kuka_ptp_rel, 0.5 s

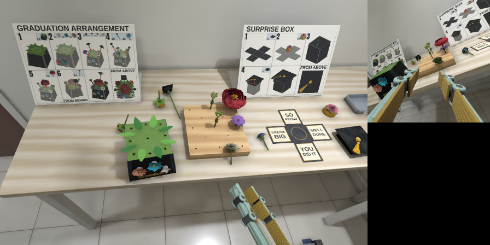R joints 53 80 70 67 89 64, 767 -462 87, 54 82 -21, 61 -55 -57, 57. Torso joints 244. Base. Camera 486 -419 671, 50 34 -80, 63 -77 6

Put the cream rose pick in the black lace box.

PTP_REL {A1 -2.34, A2 -3.70, A3 -0.15, A4 -6.45, A5 -4.40, A6 -14.01}
GRIP(61.3)
SET_base({forward 0.2, left -0.2, turn_left 0.00})
